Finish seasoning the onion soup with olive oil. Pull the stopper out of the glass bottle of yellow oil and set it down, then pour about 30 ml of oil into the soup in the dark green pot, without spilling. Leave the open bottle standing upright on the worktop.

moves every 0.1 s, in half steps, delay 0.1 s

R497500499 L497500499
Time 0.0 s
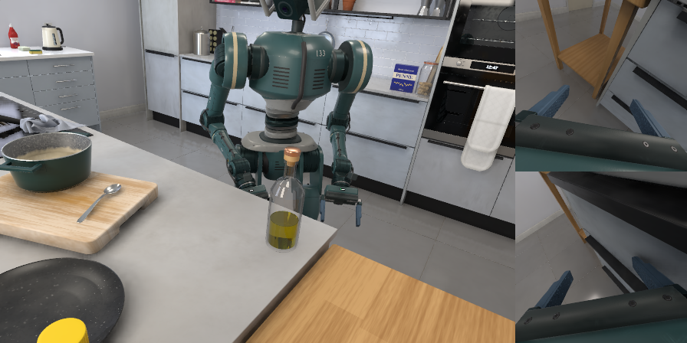C525 R511657488537560429410506457109e458601590 L578655496490559419401497509110e591601612

R496502497e490500494
Re475502486
R499502498500500500503e466502482
Re464502478
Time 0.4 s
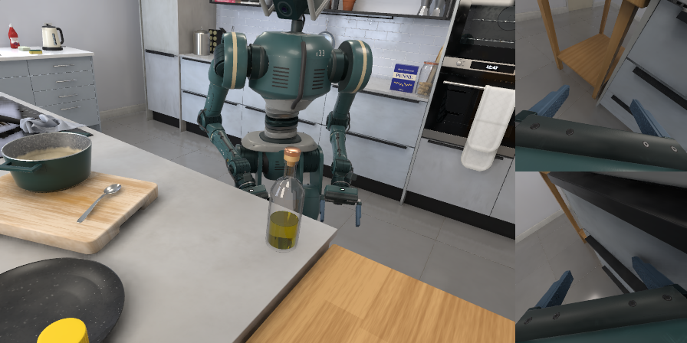C525 R510657488537560429410505457107e454601588 L578656496490558419401496509110e591601612

Re462500475
R502500499e465500476 L499494498500500500460
R507500501500496500500e476502481 L496484493502502499460
R522498502500488500500e483504480 L493466486502502499460
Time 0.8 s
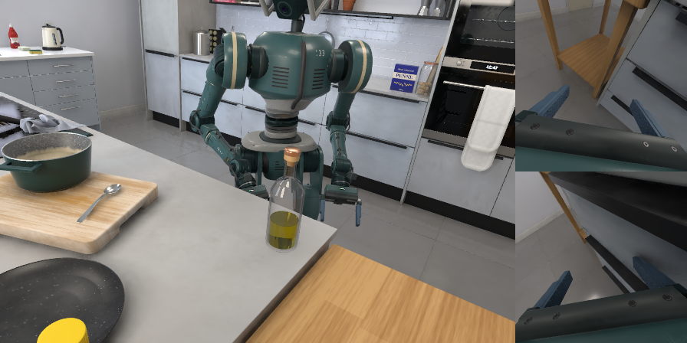C525 R512657488539560430411505455110e448601584 L577653495490559420401497510096e591601612

R539496509498480501500e482506473 L488444477502504499460
R552494513496474502500e477506465 L482426469502506499500
R560492516496470500500e469508449 L479414464502506499500
R566488518496470500500e464510435 L478408462502506499500
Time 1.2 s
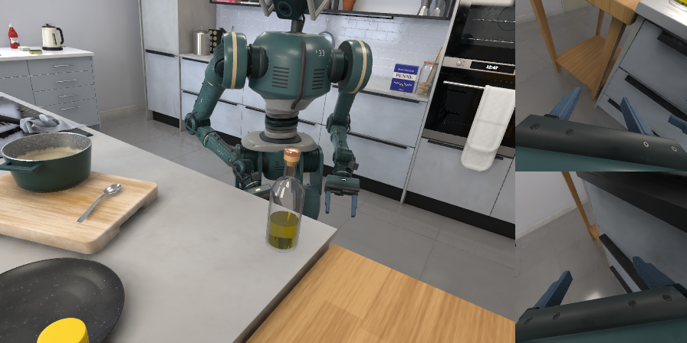C525 R522656490550558436420503441110e443603576 L574639490487560421401497514064e591604608

R566482518496468500500e472510433 L478406462502506499500e516530444
R561464513493472499500e481508442 L480406461504506498500e519532429
R552438505491480496500e485504454 L480408461504506498500
R537418497492490493500e486500464 L475408461502508499500
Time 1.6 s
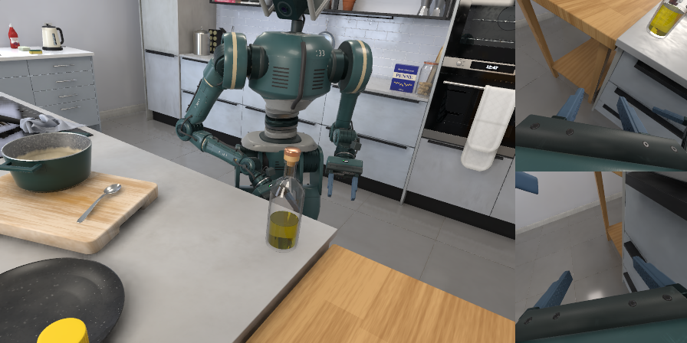C525 R535648493562555443432500426110e439604564 L570618481485562423402498518060e592610593

R523408492491498491500e487498471 L473408460502508499500
R515406490491502491500e492498480 L473410457504506498500e501520371
R511404487490504489500e496502479 L470412455504506498500e501512360
R511404486492506489500e498504474 L467416454504508498500
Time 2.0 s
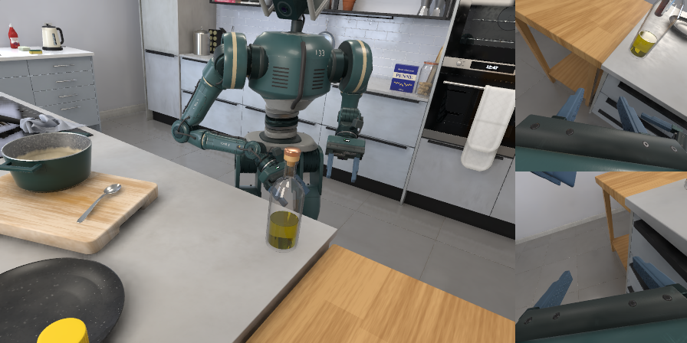C525 R539627491565547440432500427110e437604559 L564599472482563425403499523060e590615567

R509404482492506489500 L462418452504508498500
R502408474491506491500 L458420450504508498500e475470369
R492414463491508491500 L457424448504506500500e488456373
R480424449491512491500 L456426446504506498500e480450384
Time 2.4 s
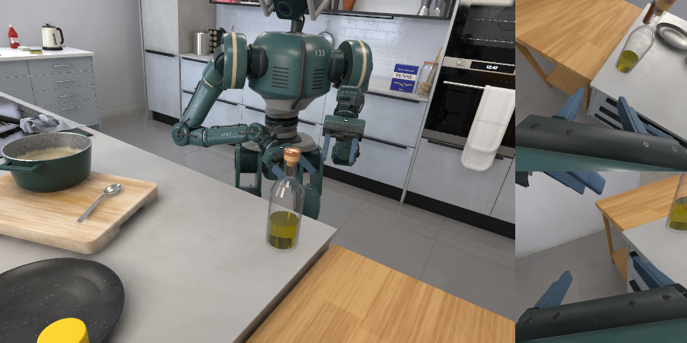C525 R539607485564538434428500430110e438605554 L555581462478566428404499528060e585609538

R465442437492514493500 L452428446502508499500e469444397
R453460427493514495500 L448430444502508499500e481438404
R446476422494514497500 L447434442502508499500e497428407
R443488421495516496500 L444436441502508499500e511420413
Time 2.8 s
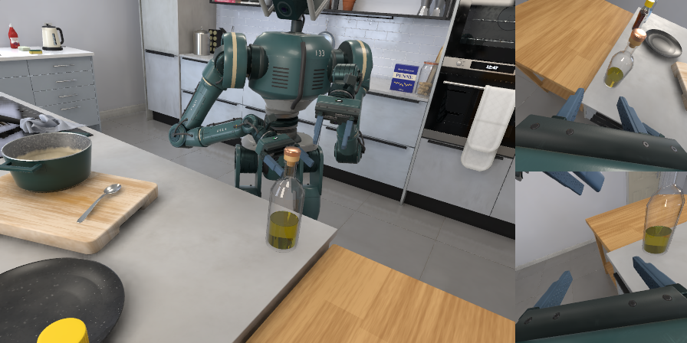C525 R530598470559532425421500438110e436604546 L544566450475568431406500534060e581595516

R442492422496516497500 L442440440502508499500e518412418
R442492422496516497500 L444440439502506499500e520406426
R442494422496516497500 L444442439503506501500e518400434
R443494426496514497500 L444444441503508501500e505400445
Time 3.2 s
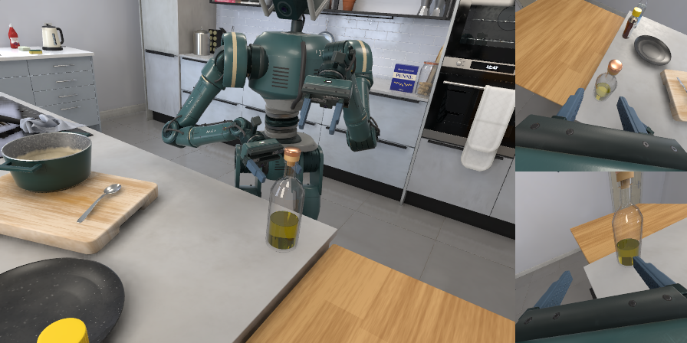C525 R517596452550528418415500448110e432601541 L531553437473570433408501538060e584574500

R448496435496514497500 L449448445503508501500e498406458
R459496447497512499500 L456456455e488424472
R473496465497508499500 L470470468500504500500e487448484
R484496479 L484484481e498470492
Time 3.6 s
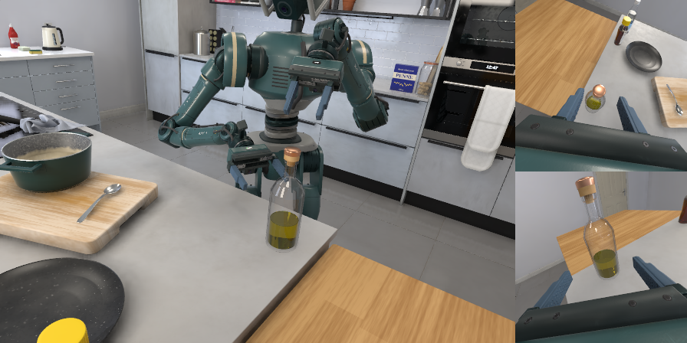C525 R508595441544526414411500455110e430600537 L522544427471571436409500542060e582557493

R494500492500502500500 L494494492
hold
R501500502
hold
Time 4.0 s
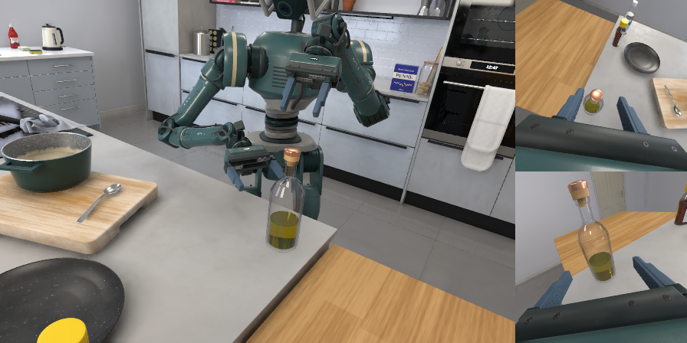C525 R507595440543526413410500456110e430599537 L521543426470571436409500542060e583556492

R503502496
R508506489
R518512475
R529520456
R536524443
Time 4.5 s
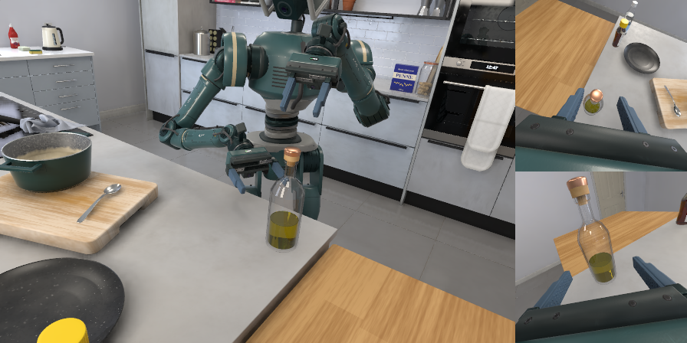C525 R510597436543526413410500456110e435602532 L521543426470571436409500542060e583556492

R536518439
R534512440
R531508443
R524504451
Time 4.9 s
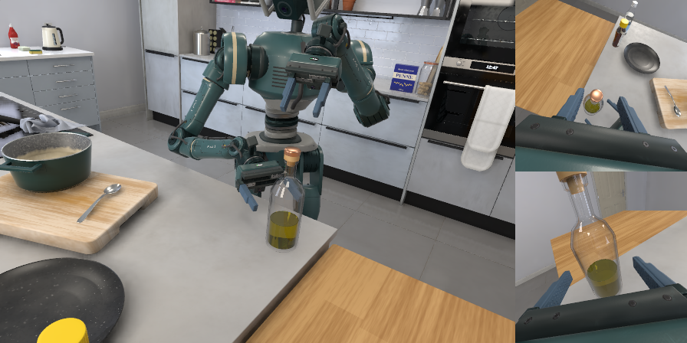C525 R518601423543526413410500456110e445603522 L521543426470571436409500542060e583556492

R517502464
R510500477
hold
hold
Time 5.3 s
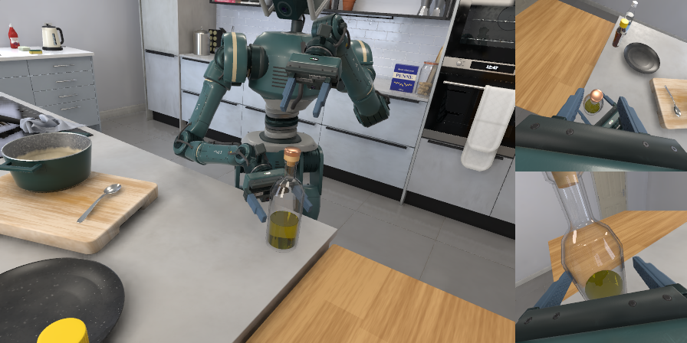C525 R521601415543526413410500456110e448603517 L521543426470571436409500542060e583556492

R498500501500500500460
R500500500500500500460
R500500500500500500460
hold
hold
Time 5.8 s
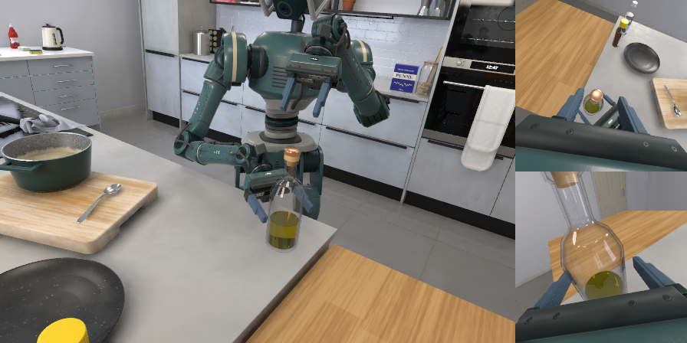C525 R521601416543526413410500456106e448603517 L521543426470571436409500542060e583556492

R500500500500500500460
R500500500500500500460
R500500500500500500460
R497502499500500500490
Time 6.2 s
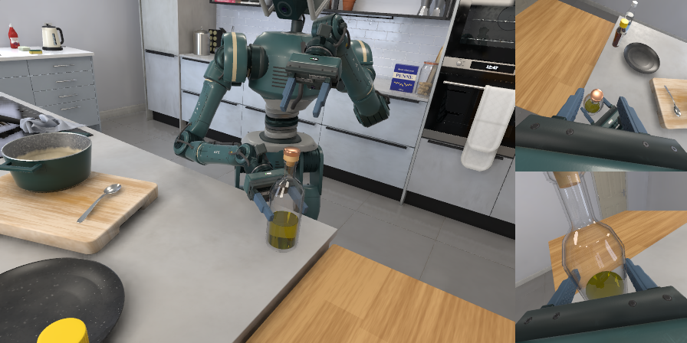C525 R521601416543526413410500456078e448603517 L521543426470571436409500542060e583556492

R497502499500500500490
R497500499500500500490
R497492499
R497478499
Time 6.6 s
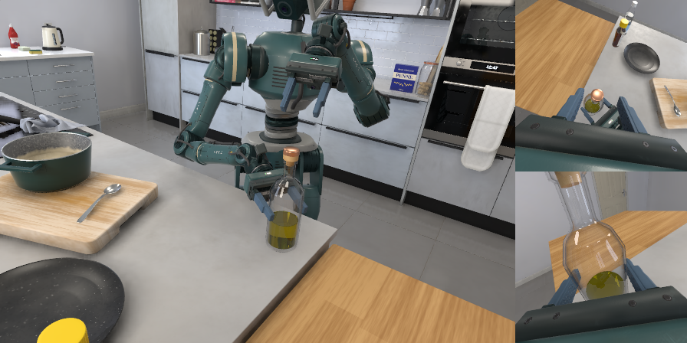C525 R521601416543526414411500455078e448603517 L521543426470571436409500542060e583556492

R500454500500500500500
R503436501
R501442502 L501498502
R501458502
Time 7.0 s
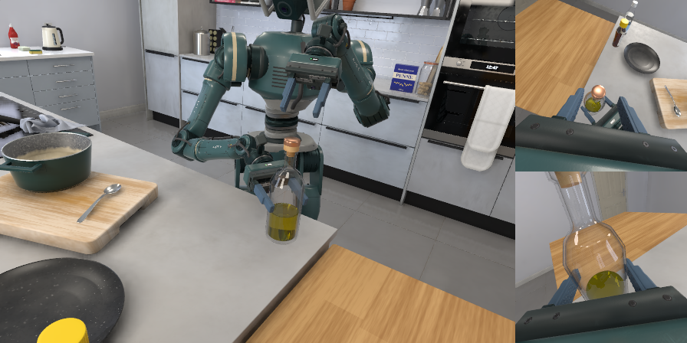C525 R521592416543527414410500456078e447600513 L521543426470571436409500542060e583556492

R500478500
R500490500
hold
hold
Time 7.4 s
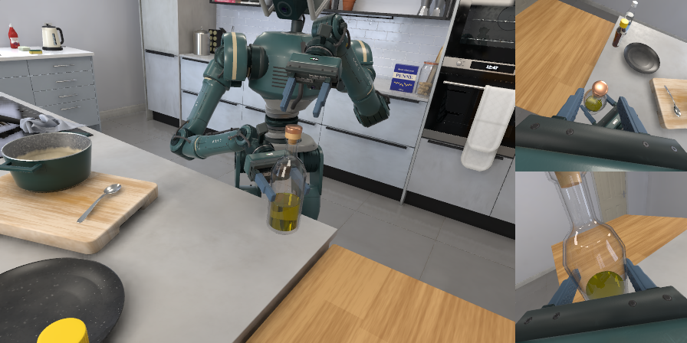C525 R521588415543526414410500456078e447599512 L521543426470571436409500542060e583556492

L497506495
L495514487
L492524480
L489530474
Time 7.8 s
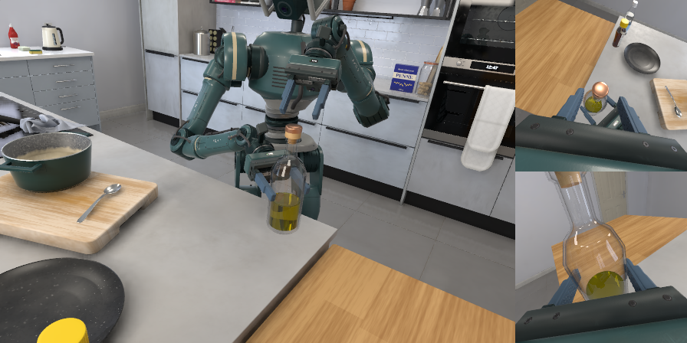C525 R521588415543526414410500456078e447599512 L520545424470571436409500542060e582556493

L487534471
L489532470
L492526475
L494516485
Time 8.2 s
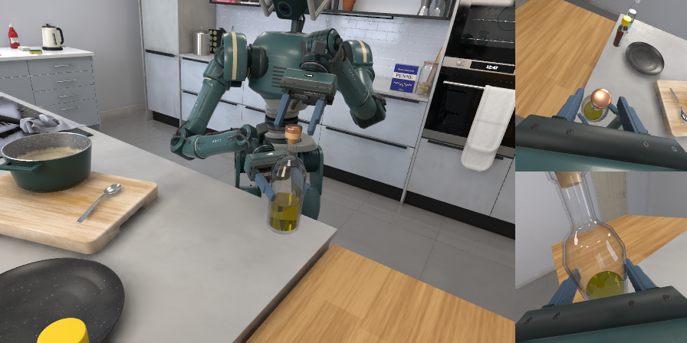C525 R521588415543526414410500456078e447599512 L518552417470571436409500542060e580557493

L497506495
hold
L500500500
L500500500500500500460
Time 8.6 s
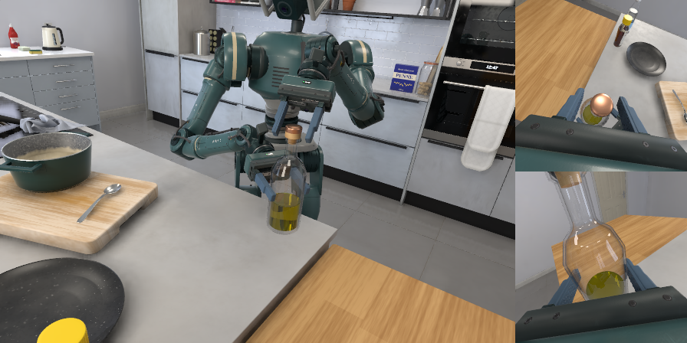C525 R521588415543526414410500456078e447599512 L517554416470571436409500542060e579557493

L500500500500500500460
L501498502500500500460
L501498502500500500460
L501498502500500500460
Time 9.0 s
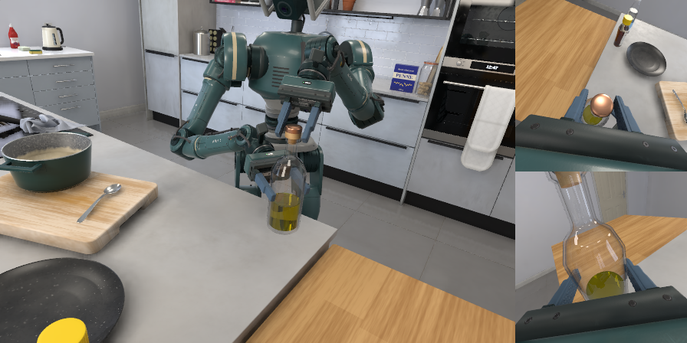C525 R521588415543526414410500456078e447599512 L517554416470571436409500542035e579557493

L500500500500500500465
hold
hold
L501494502
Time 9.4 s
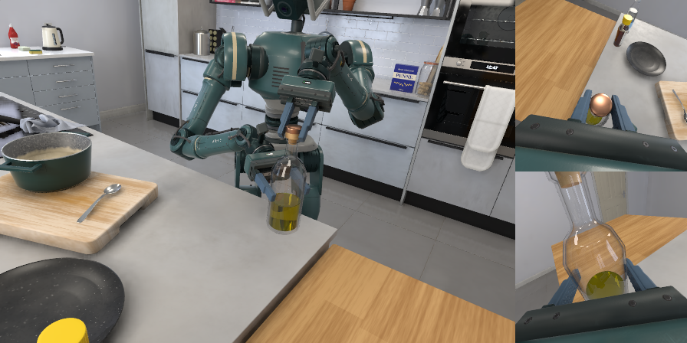C525 R521588415543526414410500456078e446599512 L517554416470571436409500542034e579557493

L501486502
L500476500
L500472500
L499470503
